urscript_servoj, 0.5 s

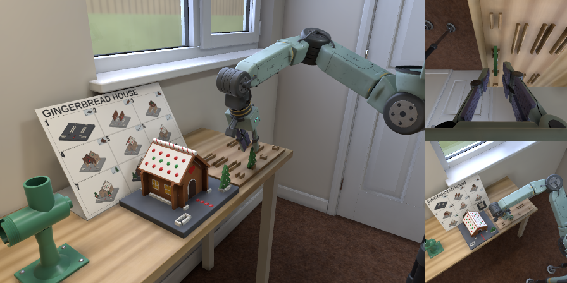R joints 20 113 -97 109 -74 105 -8, 619 154 103, 4 -47 -88, 100 7 1, 26. Torso joints 616. Base. Camera 154 910 475, 59 -72 -38, -77 -63 0
servoj([0.3484, 1.9668, -1.6844, 1.9102, -1.2991, 1.8272, -0.1380])
rq_move(200)
set_torso([0.616])
set_base([0.000, 0.000, 0.0000])

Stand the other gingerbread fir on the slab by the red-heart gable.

servoj([0.3614, 1.9171, -1.7431, 1.9405, -1.3577, 1.7761, -0.1232])
set_base([0.000, 0.000, -0.0001])
